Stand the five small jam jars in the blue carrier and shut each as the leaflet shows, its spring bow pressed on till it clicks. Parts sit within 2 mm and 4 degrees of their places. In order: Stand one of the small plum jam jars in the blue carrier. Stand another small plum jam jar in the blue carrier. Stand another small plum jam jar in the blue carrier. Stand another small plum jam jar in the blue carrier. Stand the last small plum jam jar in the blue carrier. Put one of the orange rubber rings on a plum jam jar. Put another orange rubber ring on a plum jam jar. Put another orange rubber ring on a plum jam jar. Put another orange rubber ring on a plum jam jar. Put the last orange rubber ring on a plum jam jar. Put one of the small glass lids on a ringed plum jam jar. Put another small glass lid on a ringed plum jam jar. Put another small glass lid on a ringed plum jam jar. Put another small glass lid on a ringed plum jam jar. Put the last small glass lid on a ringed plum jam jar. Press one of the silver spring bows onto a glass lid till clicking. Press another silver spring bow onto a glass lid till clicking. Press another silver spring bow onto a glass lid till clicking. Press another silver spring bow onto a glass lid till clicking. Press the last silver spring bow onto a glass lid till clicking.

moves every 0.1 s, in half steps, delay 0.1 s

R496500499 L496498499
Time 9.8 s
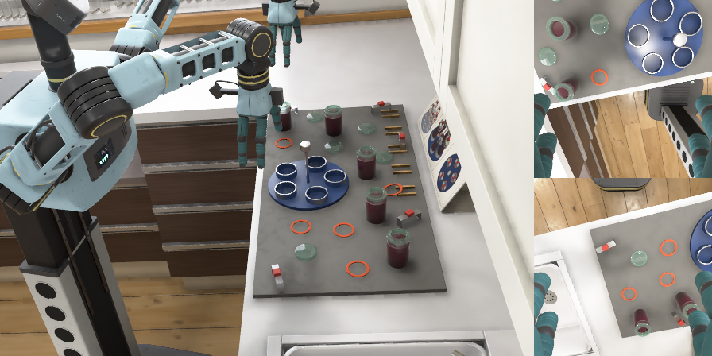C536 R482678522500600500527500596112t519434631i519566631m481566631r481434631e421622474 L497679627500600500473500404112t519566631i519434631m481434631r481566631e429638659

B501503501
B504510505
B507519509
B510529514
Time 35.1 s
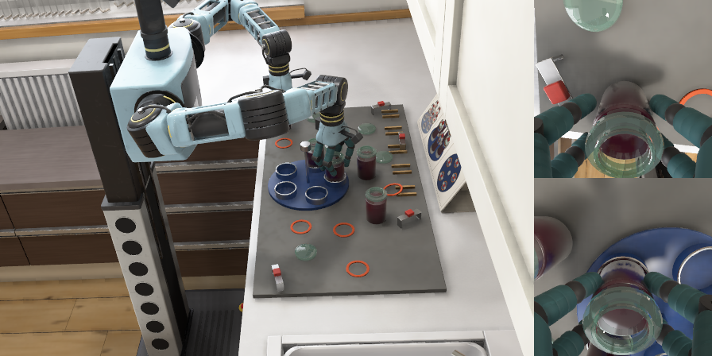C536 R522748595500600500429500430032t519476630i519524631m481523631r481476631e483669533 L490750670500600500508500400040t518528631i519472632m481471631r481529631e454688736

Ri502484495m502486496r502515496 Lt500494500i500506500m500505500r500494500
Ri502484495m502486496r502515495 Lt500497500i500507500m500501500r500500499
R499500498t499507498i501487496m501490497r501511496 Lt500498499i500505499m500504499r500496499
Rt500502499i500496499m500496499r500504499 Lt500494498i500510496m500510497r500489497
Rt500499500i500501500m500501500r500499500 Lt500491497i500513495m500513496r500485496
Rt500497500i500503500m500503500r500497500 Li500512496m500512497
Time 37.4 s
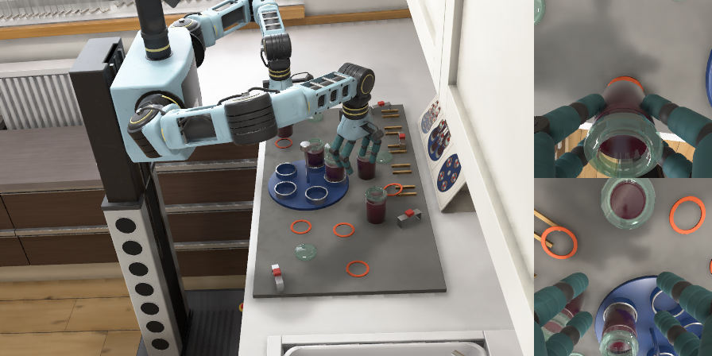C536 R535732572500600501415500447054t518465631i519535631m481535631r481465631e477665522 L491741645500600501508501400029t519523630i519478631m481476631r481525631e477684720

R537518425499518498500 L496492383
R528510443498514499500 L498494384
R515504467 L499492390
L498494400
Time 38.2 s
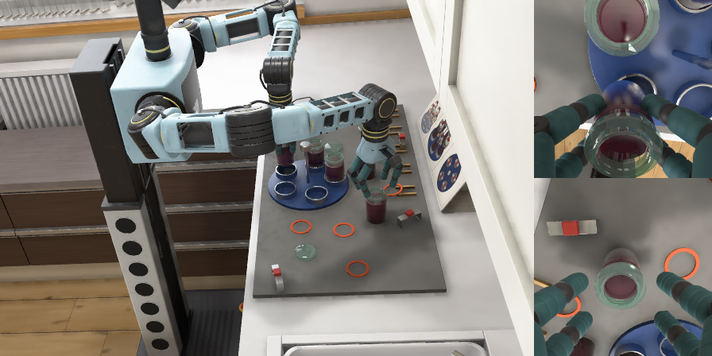C536 R543736556500600500409500459054t518465631i519535631m481535631r481465631e477669520 L491739608499600501508501400029t519523630i519478631m481476631r481525631e495682683

hold
hold
hold
hold
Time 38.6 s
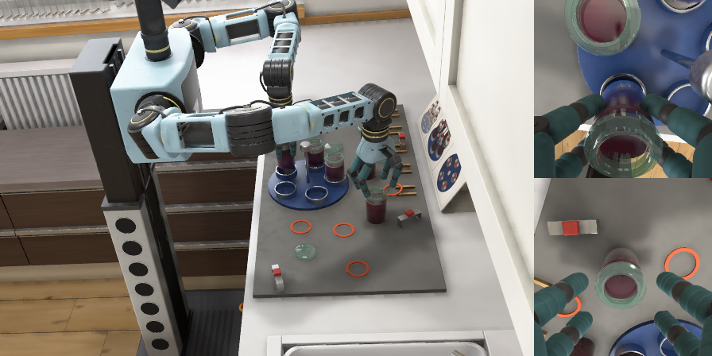C536 R544736556500600500409500458054t518465631i519535631m481535631r481465631e477669520 L491740607500600500508500400029t519523630i519478631m481476631r481525631e495682683

hold
hold
R497498503
hold
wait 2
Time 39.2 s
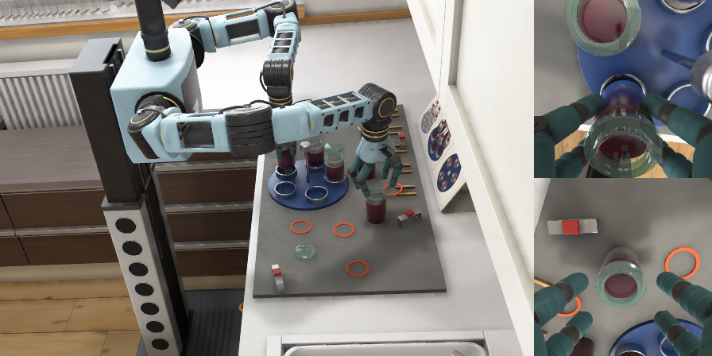C536 R543736556500600500409500458054t518465631i519535631m481535631r481465631e477669520 L491740607500600500508500400029t519523630i519478631m481476631r481525631e495682683

R499520502 L496508501
R501544502 L493520502
R499562502 L495530503
R499562502 L498532501
R498550501 L498530501
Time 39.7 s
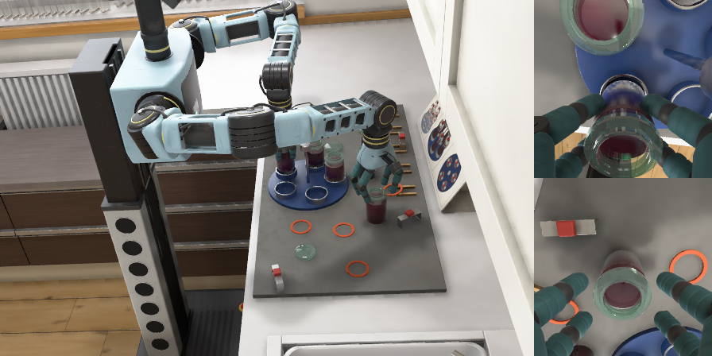C536 R544742556500600500409500459054t518465631i519535631m481535631r481465631e478672520 L491743607500600500508500400029t519523630i519478631m481476631r481525631e495683683

R498534501 L496524501
R496518501 L498514501t499491498i501517494m501516495r501483495
L498506501i501517494m501516495r501483495
R498500501 Li501517494m501516495r501483495
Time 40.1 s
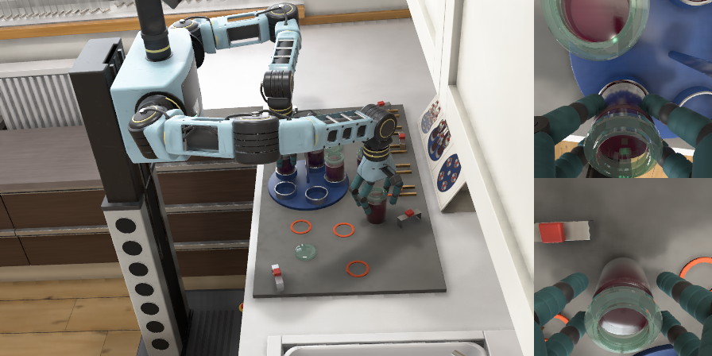C536 R544750556500600500409500458054t518465631i519535631m481535631r481465631e479675521 L491747607500600500508500400029t519523630i519478631m481476631r481525631e495686683

Rt500505500i500495500m500495500r500505500 Li501517494m501516495r501483494
Li501517494m501516495r501483494
Rt500505500i500495500r500505500 Li501517495m501516495r501483495
Rt500505500i500495500m500495500r500505500 Li501517495m501516495r501483495
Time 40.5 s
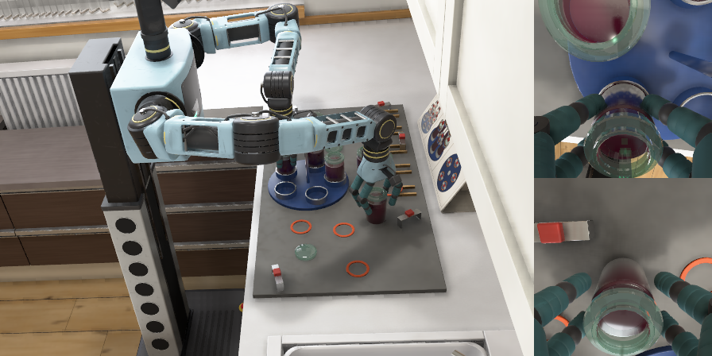C536 R544750556500600500409500459047t518468631i519532631m481532631r481468631e479675521 L491748607500600500508500400029t519523631i519478631m481476631r481525631e495686683

Rt500505500i500495500r500505500 Li501517494m501516495r501483495
Rt500505500i500495500m500496500r500505500 Li501517494m501516495r501483495
Rt500505500i500495500m500496500r500505500 Li501517494m501516495r501483495
Rt500501500i500501500m500496500r500505500 Li501517494m501516495r501483495
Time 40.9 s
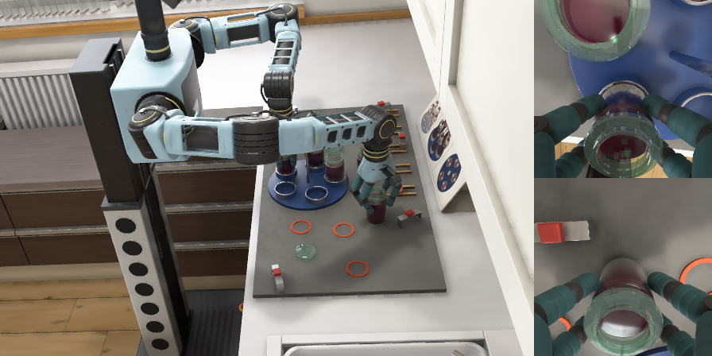C536 R544750556500600500409500458036t518474631i519527631m481527631r481474631e479675521 L491748607500600500508500400029t519523631i519478631m481476631r481525631e495686683

Rt500501500i500499500m500500501r500501500 Lt500493498i501513496m501512496r501487496
Rt500505498i500492498m500494499r500506498 Lt500498500i500504499m500504499r500496499
Rt500509498i500486497m500489497r500511497 Lt500501500i500499500m500499500r500501500
Rt500509498m500488497r500511497 Lt500503500i500497500m500497500r500503500
Ri500488497 Lt500505500i500495500m500495500r500505500
Rr500511497 L498500501t500509500i500490500m500491500r500508500
Rm500490497 Lm500494500r500506500
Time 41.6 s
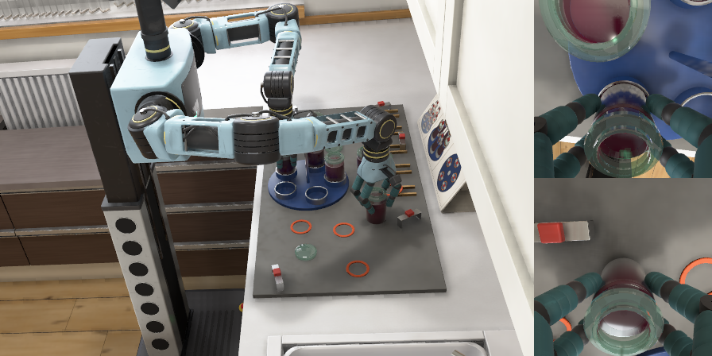C536 R544750556500600500409500458033t519476631i519525631m481525631r481476631e479675521 L491748607500600500508500400036t519526631i519474631m481472631r481528631e495686683

L498500501t500504500i500495500r500503500
L498494501
L498472501
R496496501 L498442501
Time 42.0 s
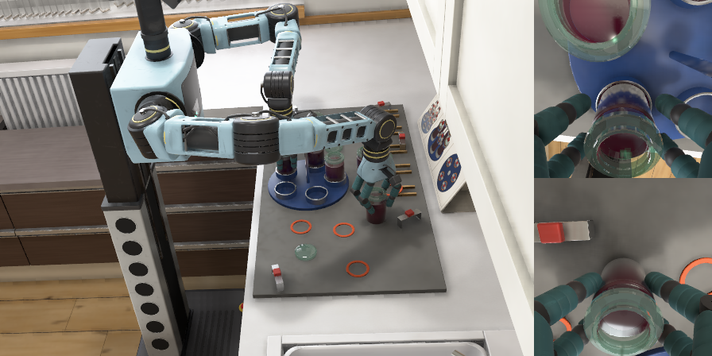C536 R544750556500600500409500458033t519476631i519525631m481525631r481476631e479675521 L491748607500600500508500400050t519533631i519467631m481467631r481533631e495686683

R496482501 L501410504
R488468499502504501500 L510390511
R461460500502512499500e478470475 L534392521
R431462504501522498500 L561410527500502500500t500502500i500498500m500498500r500502500
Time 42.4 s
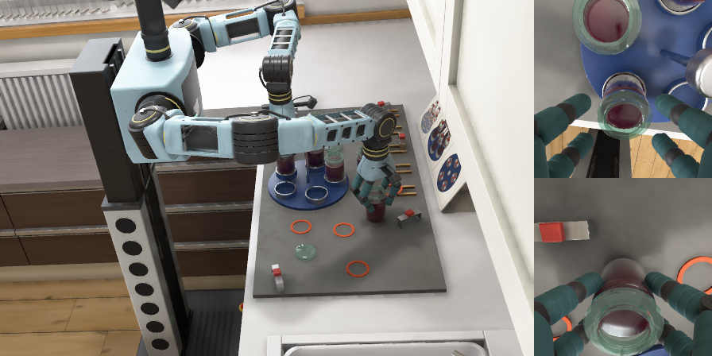C536 R544748556500600500409500459033t519476631i519525631m481525631r481476631e478674520 L492734607500600500508500400050t519533631i519467631m481467631r481533631e494680684

R403470513500530500500t500509498i500486496m500488497r500512497 L592450527
R388478524499534502500t500510497i500485495m500487496r500514496 L612488522
R383484533501536502500t500511497i500483495m500485496r500515496 L621520512
R385488542501538502500 L624538502
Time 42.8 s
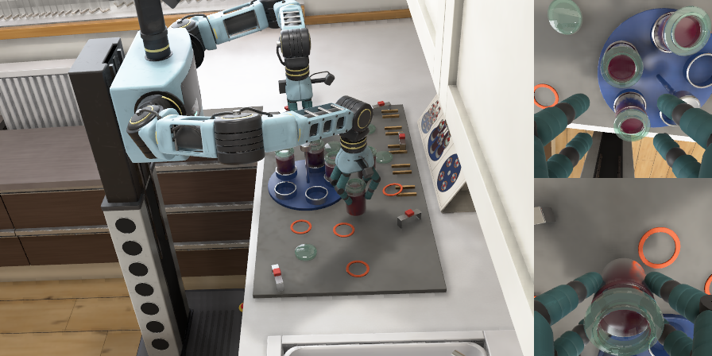C536 R529742558501600500404501474032t519476631i519525631m481525631r481476631e470668512 L505723611499600500507500400053t519535631i519465631m481465631r481535631e493676687

R387488550501538502500r500515495 L619548489
R389490557501536504500t499510497e485476496 L616550477
R395490565499536504500 L607544465
R402492573499536502500 L596536458
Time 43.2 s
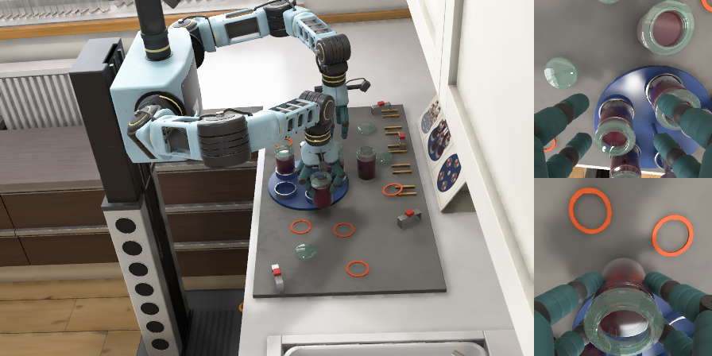C536 R510741566501600500400501496032t519477631i519525631m481524631r481477631e464665507 L527731610498600500507500400053t519535631i519465631m481465631r481535631e495680679

R413494578501536502500 L574524456
R425494579501532502500 L554514461
R442496569501526502500 L528506474
R460496557501520502500 L511502489
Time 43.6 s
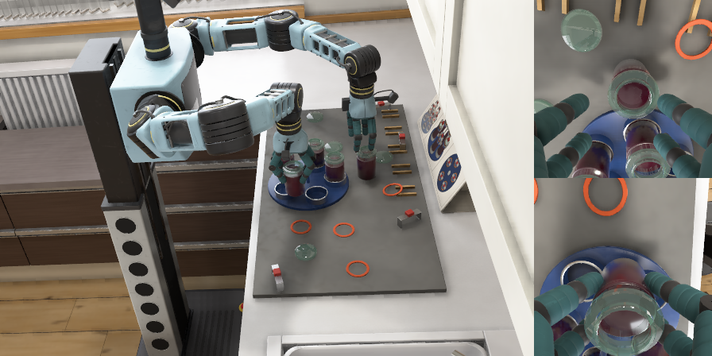C536 R493740580501600500402501520032t519477631i519525631m481525631r481477631e468659514 L543736602498600500508500400054t519535631i519465631m481465631r481535631e494683660

R477496537
R488498520
hold
hold
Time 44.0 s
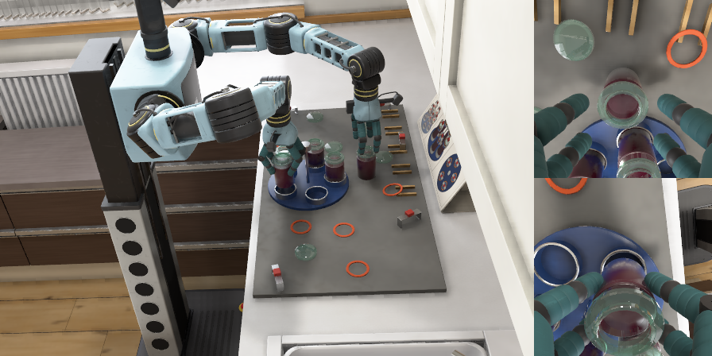C536 R490739586500600500404500526032t519477631i519525631m481525631r481477631e470658517 L544736601500600500508500400054t519535631i519465631m481465631r481535631e494683660

hold
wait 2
L497498503
hold
Ri501484495m501485495r501515495 L497498503
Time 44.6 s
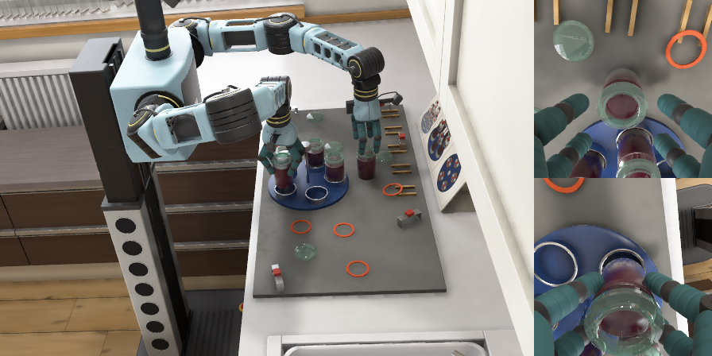C536 R489740586500600501403500526032t519477631i519525631m481525631r481477631e470658517 L544736601500600500508500400054t519535631i519465631m481465631r481535631e494683660

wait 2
R498508499498502499500
R498520499
R498530499
R499532502i501483494m501485495r501515495 L497502503
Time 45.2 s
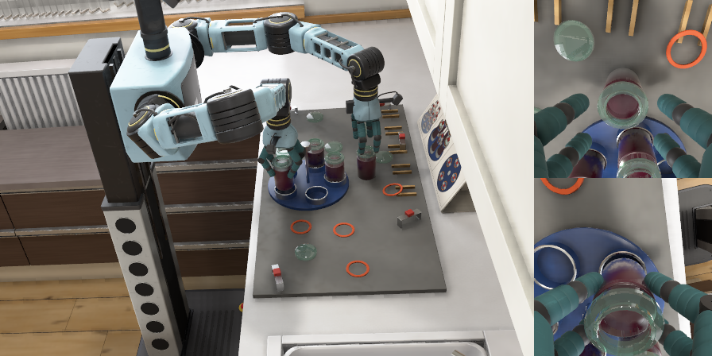C536 R489742585500600500404500527032t519477631i519525631m481524631r481477631e470659517 L544736601500600500508500400054t519535631i519465631m481465631r481535631e494683660

R499528502 L499520504
R498524501i501484495m501485495r501515495e508506508 L501542504
R498516501 L501558502
Rt500507498i501488497m501488497r501511497 L499562502
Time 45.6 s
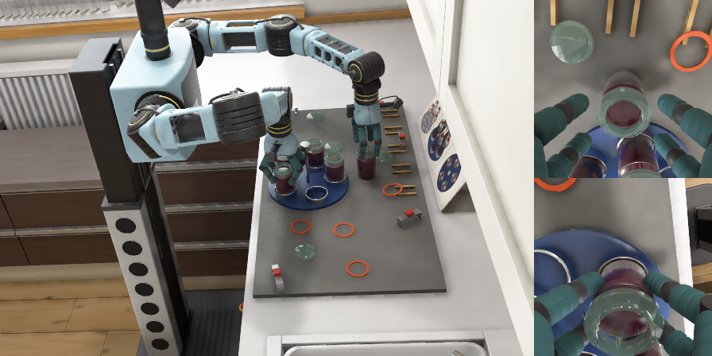C536 R490748585500600500404500527031t519477631i519525631m481524630r481477631e472661519 L544742601500600500508500400054t519535631i519465631m481465631r481535631e495686660

Rt500502499i500496499m500496499r500504499 L498550501
R498494501t500499500i500501500m500501500r500499500 L496534501t500495500i500505500m500505500r500495500
R498472501t500497500i500503500m500503500r500497500 L498516501
R498442499t500495500i500505500m500505500r500495500 Lt500495500i500505500m500505500r500495500
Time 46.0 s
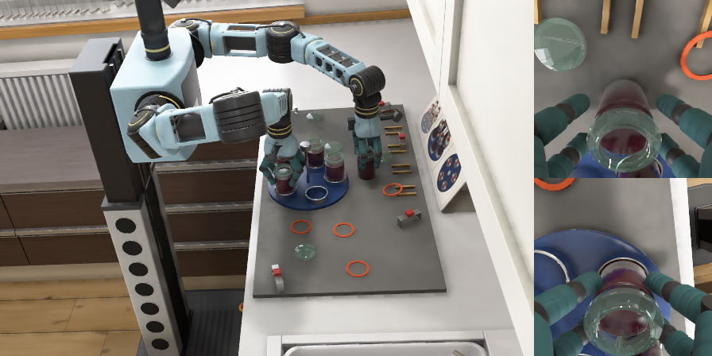C536 R490748585500600500404500527035t519475631i519526631m481526631r481475631e472660519 L544749601500600500508500400049t519532631i519467631m481467631r481533631e494689660

R501408496t499491500i500508500m500508500r500492500 Lt500495500i500505500m500505500r500495500
R506392487t499493500i500505500m500506500 L495500503t500495500i500505500m500505500r500495500
R521404460t500496500m500503500r500496500 Lt500495500i500506500m500505500r500495500
R538432427t500501500i500498500m500499500r500502500 L498496501t500495500i500506500m500505500r500495500
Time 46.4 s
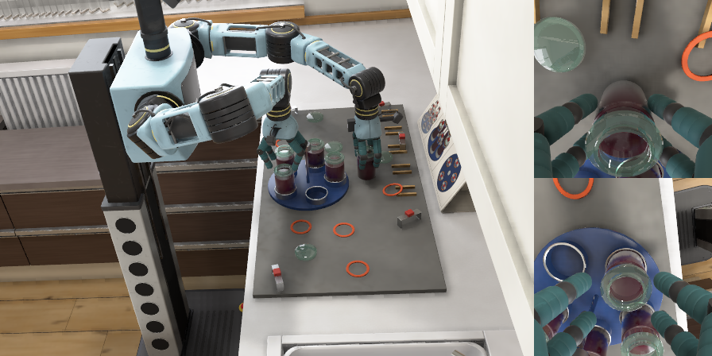C536 R491730583501600500404501527050t519467631i519533631m481533631r481468631e465656513 L544750601500600500508500400036t519526631i519474631m481473631r481527631e494690660

R551474404t500506499i500493499m500492499r500508499e454522442 L498482501t499500500i500506500m500505500r500500499
R556508391t500500501i500499500m500499500r500501500e459532445 L499462498500498500500t500499499i500503499m500502499r500497499
R556534391t500500501e467538454 L496436493500496500500t500494498i500509497m500508498r500490498
R556546393m500502501 L492412483500494500500t500489497i500514495m500513496r500483496
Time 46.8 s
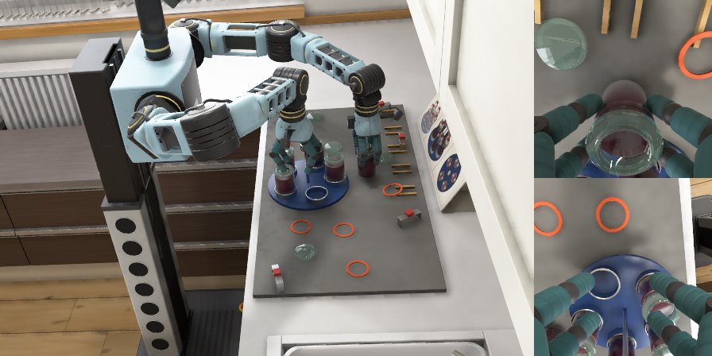C536 R500728567500600501404500527044t519469631i519529631m481529630r481471631e459659505 L544746601500600500508500400033t519526631i519476632m481475631r481527631e495688660

R554552392 L482400468500492500500t500488497i500516494m500516495r500482495
R556554393 L469400452500492500500m500516495
R554556392e488550476 L451414437500492500500t500491497r500484495
R556556393 L435434427500492500500i500516495
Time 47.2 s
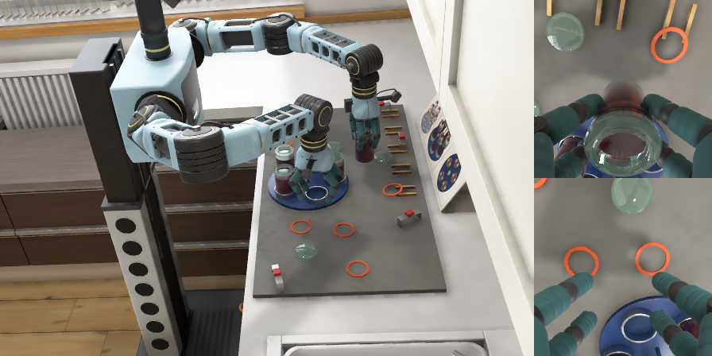C536 R510737549499600501404499527046t519469632i519531631m481531631r481469631e454667499 L541729594500600500513500401030t519523630i519477631m481476631r481524631e493681655

R556556393 L421462423500490500500
R556552393 L410488426500490500500
R553544396 L405516439500490500500
R549534403 L402540455500492500500
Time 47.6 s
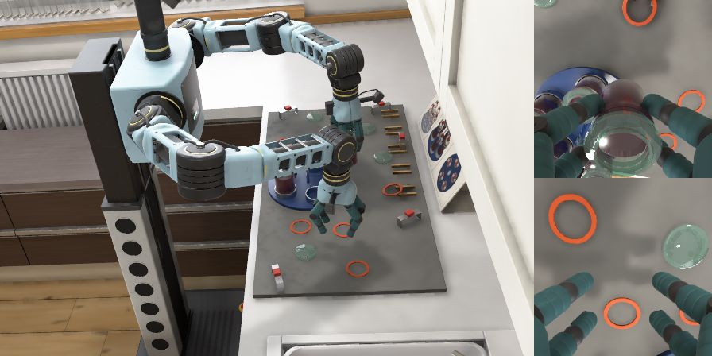C536 R521747528499600501404499527046t519469632i519531631m481531631r481469631e454675496 L526724579501600500519500402030t519523630i519477631m481476631r481524631e490677647

R542524420 L411560478499492502500
R531514440 L421568500499492502500
R518506463 L442564515
L459550520499496502500
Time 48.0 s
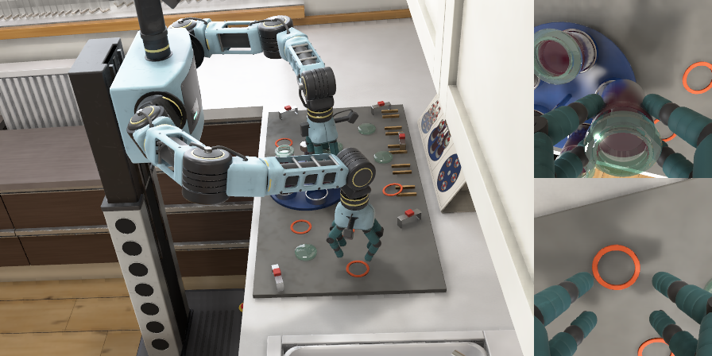C536 R527751516499600501404499527046t519469632i519531631m481531631r481469631e455677497 L513734576501600500523500403030t519523630i519477631m481476631r481524631e491680649

L477530517
L487512509499498502500
hold
hold
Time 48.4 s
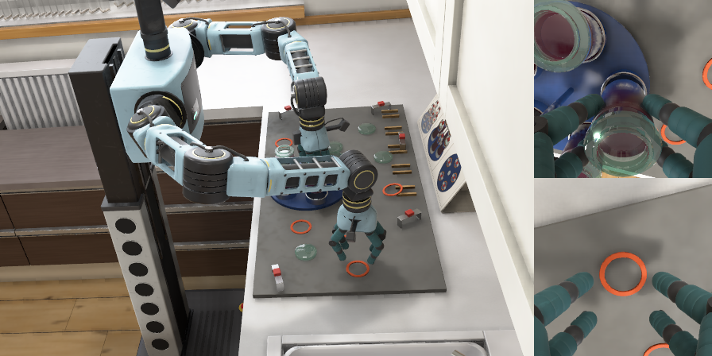C536 R528751515500600500404500527046t519469632i519531631m481531631r481469631e456677497 L509739578500600500525500403030t519523630i519477631m481476631r481524631e493683653

hold
R495522497 L497508503t499492499i500515496m500515496r500485496
R494542492 L498520501t499493499i500513497m500513497r500487497
R494550492 L498530501t499494499i500511497m500511497r500489497
R497540497t500506499i500495500m500495499r500505500 L498532501i500510497m500510497r500490497
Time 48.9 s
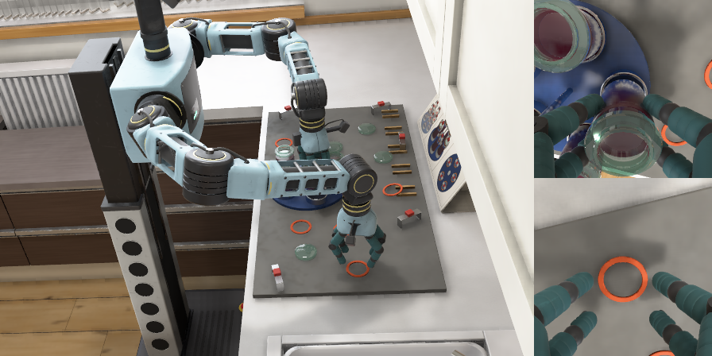C536 R528755514500600500404500527046t519469632i519531631m481531631r481469631e456679497 L509742578500600500525500403030t519524631i519477631m481476631r481525631e493685653

R496522501m500495499 L497530503t500495498m500509497
R497508503t500505500i500495500m500495500 L497524503t500495499i500509498m500509498r500491498
Rt500504500i500495500m500496500r500505500 L497514503
Rt500504500i500495500m500496500r500505500 L497508503t500497499i500506498m500506498r500493498
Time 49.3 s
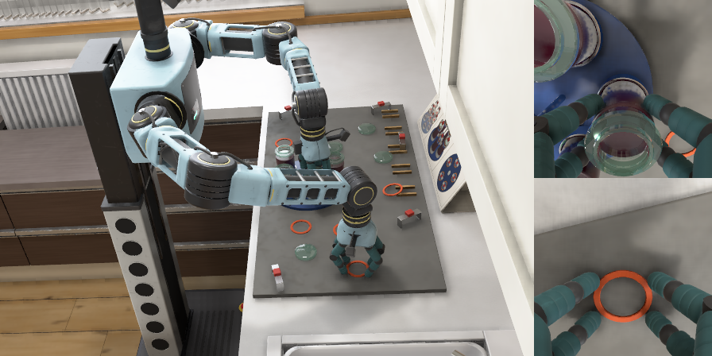C536 R528760513500600500404500527037t519474631i519527631m481527631r481473631e456680497 L509747578500600500525500403031t519524631i519477631m481476631r481525631e493687653

Rt500505500i500495500m500496500 Lt500499499i500502499m500502499r500498499
Rt500505500i500495500m500496500r500504500 Lt500501500i500499500m500499500r500501500
Rt500505500i500495500m500496500r500505500 Lt500503500i500497500m500497500r500503500
Rt500505500i500495500m500496500 Lt500505500i500495500m500495500r500505500
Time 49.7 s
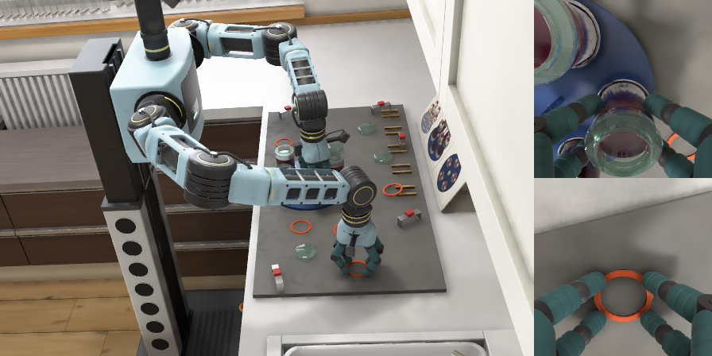C536 R528760514500600500404500527027t519479631i519522631m481522631r481478631e457680497 L509748578500600500525500403033t519525630i519476631m481475630r481526631e493687653

Rt500505500i500495500m500495500r500505500 Lt499508500i500491500m500492500r500508500
Rt500501500i500499500r500505500 Lm500494500r500506500
Rt500503499i500497499m500498499r500502499 Li500496500r500503500
Rt500506497i500491497m500493497r500507497 L498494501
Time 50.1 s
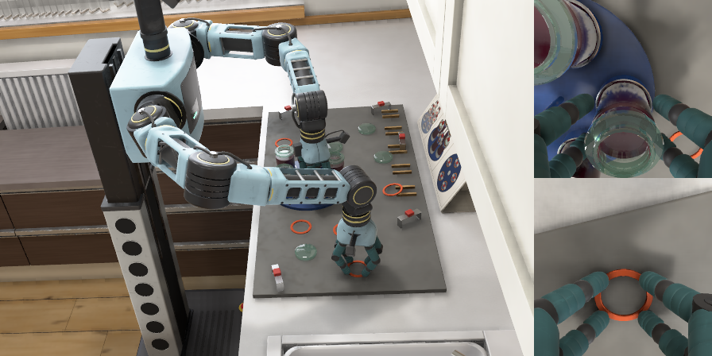C536 R528759514500600500404500527024t519481632i519521632m481521631r481480632e457680497 L509748578500600500525500403048t519532631i519468631m481468631r481532631e493687653

Rt500507497i500490497m500491497r500509497 L498470501
R497498503 L497442503
R497482503500502500500 L498410508
R497464512500504500500 L495390517500504500500
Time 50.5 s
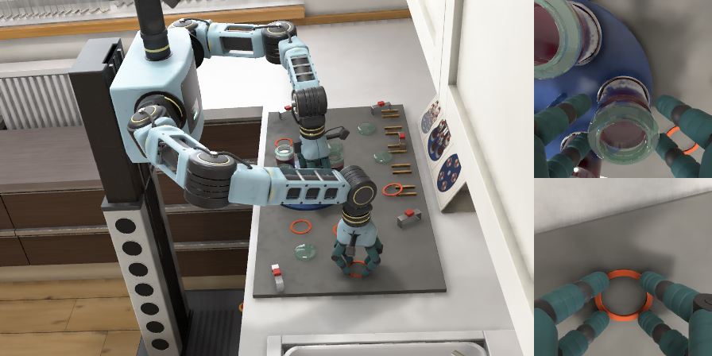C536 R528759514500600500404500527023t519481631i519521631m481521631r481480631e457680497 L509744578500600500525500403050t518533631i519467631m481467631r481533631e493685653

R496444536500512500500 L486392544500506500500
R492436566500520500500 L478408575500506500500i500501500
R492436597500526500500 L470438602500506500500t500497500i500506499m500506500r500494499
R491442618500528500500 L468466620502508501500i500502500m500502500r500498500
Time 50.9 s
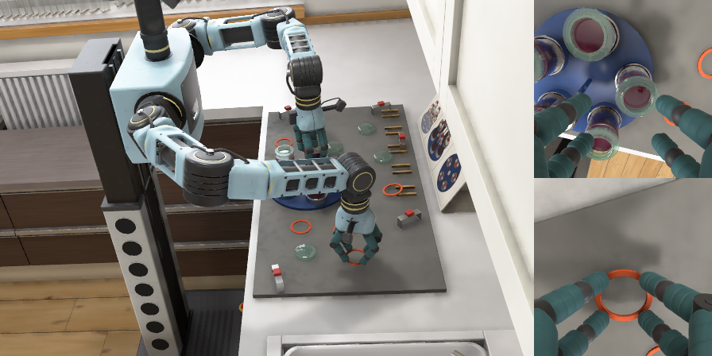C536 R527752518500600500406500533023t519481631i519521632m481521631r481480631e456677497 L507726584501600500523499403050t518533631i519467631m481467631r481533631e494677660

R491450626500530500500 L466492626502508501500t500497500i500505500m500505500r500495500
R490458630500532500500 L466512627501508502500t500500501i500499501m500499501r500501501
R490462630502532501500 L464528625501506502500i500498500
R489466632502530501500 L464538625503508503500m500498500r500502500
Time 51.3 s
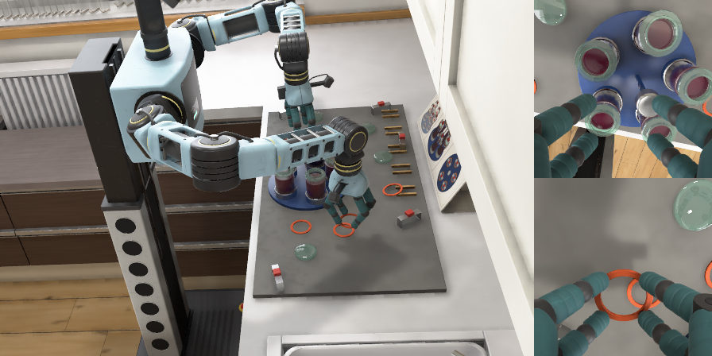C536 R526742542501600499414501552023t519481631i519521632m481521631r481480631e463672503 L501723608501600499518498402044t518531631i519471631m481470631r481530631e494677687

R491468634502530501500 L463546621503508503500
R491472634502530501500 L464556619503508503500e457528615
R491474634502532501500 L467566613501506502500e448530608
R489476632502530501500 L469574608501506502500
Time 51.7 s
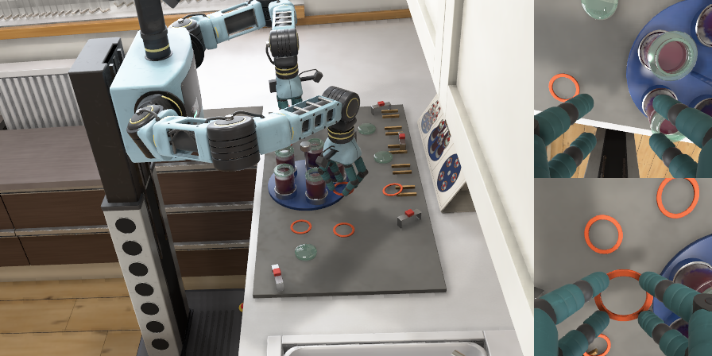C536 R525737563501600499424501565023t519481631i519521631m481521631r481480631e470668511 L496730626501600499514499401046t518532632i519469631m481469631r481531631e489681702

R491480626502530501500e546474585 L473578594502506501500
R491484618502526501500e540480583 L475580578502508501500
R493486595502522501500 L481570555
R493490571502516499500 L486558536
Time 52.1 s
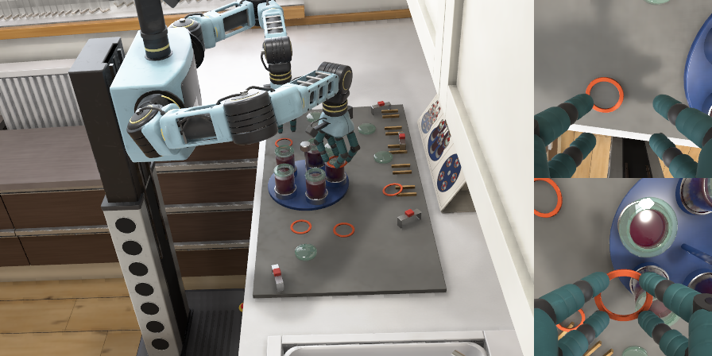C536 R523733585500600499437501578023t519482631i519521631m481521631r481480631e478664525 L492743643501600499510499400047t518532632i519469631m481469631r481531631e478687718

R495496540502510499500 L491534516502502501500
L495516505
hold
hold
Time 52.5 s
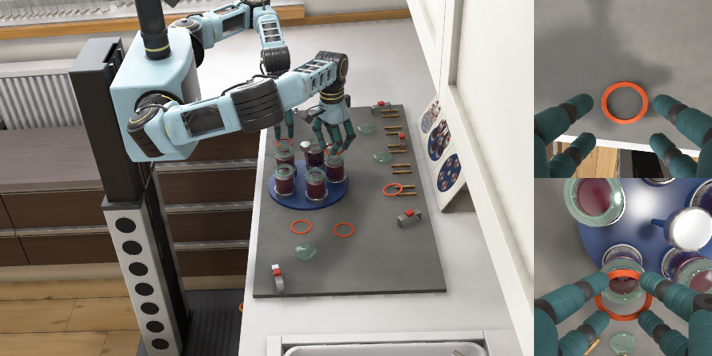C536 R523732595500600500443500582023t519482631i519521631m481521631r481480631e481663532 L490751648500600500508500400047t518532632i519469631m481469631r481531631e475690722

hold
R496498499
hold
L499498496
hold
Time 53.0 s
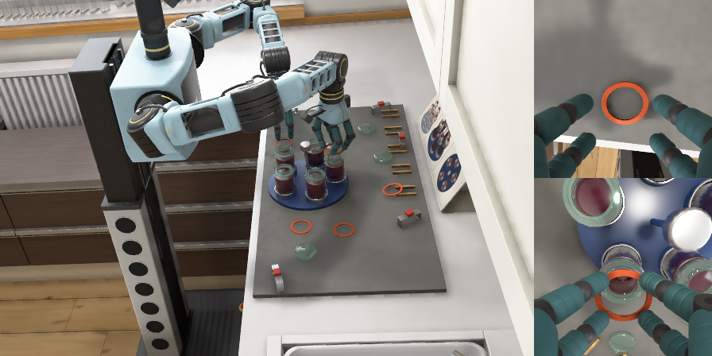C536 R523732595500600500443500582023t519482631i519521631m481521631r481480631e481663532 L490751648500600500508500400047t518532632i519469631m481469631r481531631e475690722

hold
L499500498
hold
hold
R497514497
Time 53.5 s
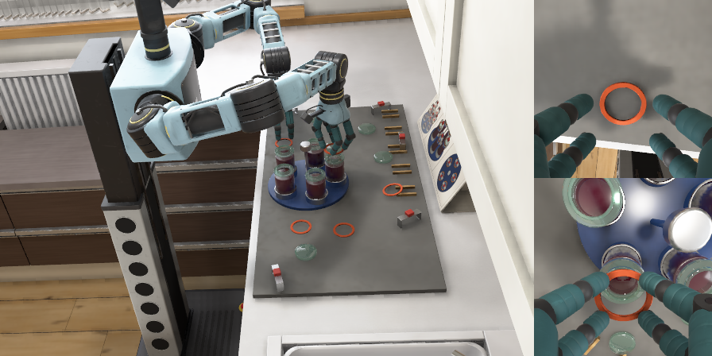C536 R523732595500600500443500582023t519482631i519521631m481521631r481480631e481663532 L490751647500600500508500400047t518532632i519469631m481469631r481531631e475690722

R497526495
R497530495
R497524497
hold
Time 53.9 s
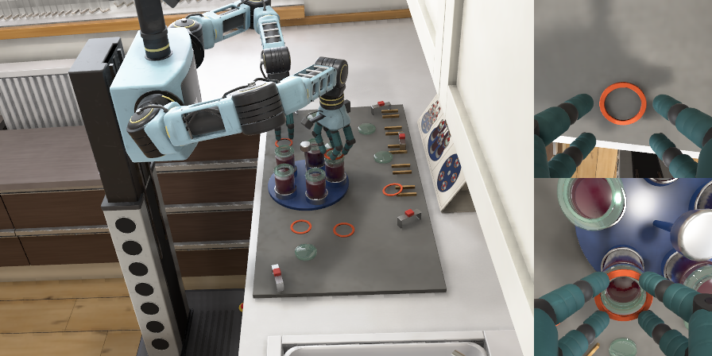C536 R523736594500600500443500582023t519482631i519521631m481521631r481480631e481664532 L490751647500600500508500400047t518532632i519469631m481469631r481531631e475690722

hold
R498500499t499502499i500494498m500495498r500505498
Rt499495500i500502499m500503499r500497499
Rt500490500i500508500m500508500r500492500
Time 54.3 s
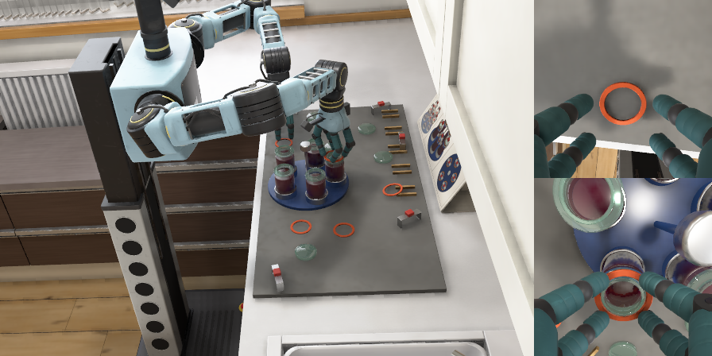C536 R522738594500600500443500582023t519481631i519520631m481521631r481480631e481665532 L490751647500600500508500400047t518532632i519469631m481469631r481531631e475690722

Rt500490500i500509500m500509500r500491500
Rt500494500
Rr500497500
Rm500501500
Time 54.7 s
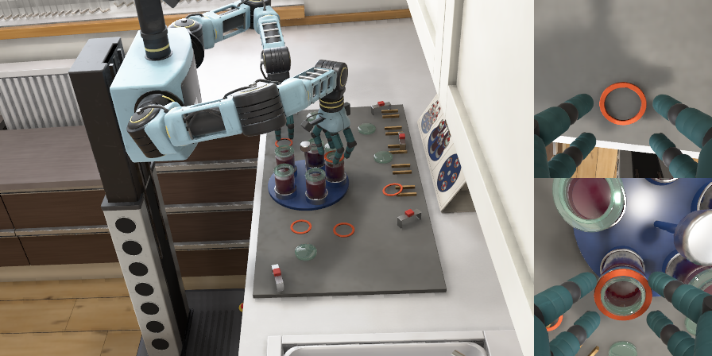C536 R522738594500600500443500582042t519471631i519529631m481529631r481471631e481665532 L490751647500600500508500400047t518532632i519469631m481469631r481531631e475690722

R499496498
R501480498500502500500
R508466494500506500500
R536464483498512499500
R568476471498518499500t500498500i500502500m500502500r500498500
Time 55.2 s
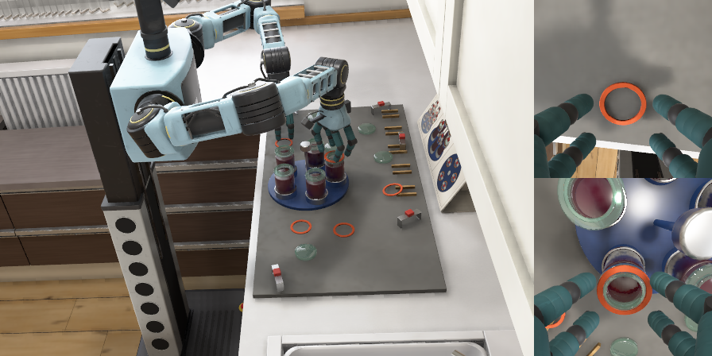C536 R524734594500600500445500584042t519471631i519529631m481529631r481471631e481664532 L490751647500600500508500400047t518532632i519469631m481469631r481531631e475690722

R593500461500522500500
R603524457500524500500
R603544455500526500500
R600554459499526498500
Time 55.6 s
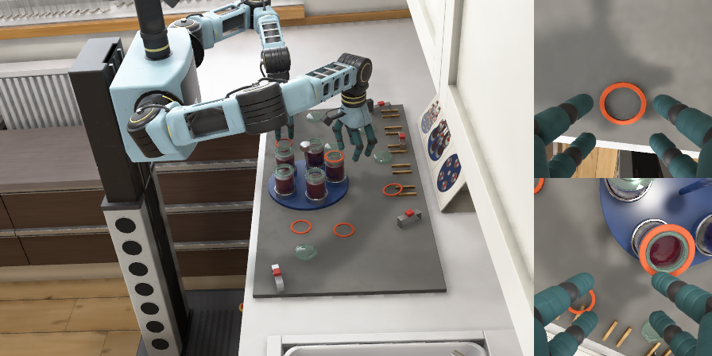C536 R540735588499600500456500590045t519469631i519531631m481531631r481470631e485670538 L490751647500600500508500400047t518532632i519469631m481469631r481531631e475690722

R589562462499524498500
R577566467499522496500
R554562475499518496500
R535554485499514496500
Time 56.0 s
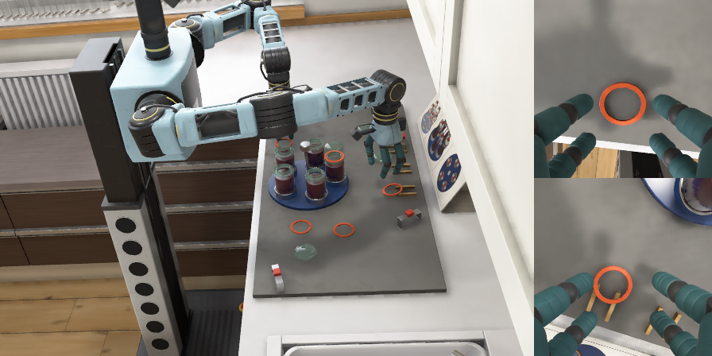C536 R554744582498600500468500595046t519469631i519531631m481531631r481470631e488678545 L490751647500600500508500400047t518532632i519469631m481469631r481531631e475690722

R517534492
R505516497499504498500
R499504498
hold
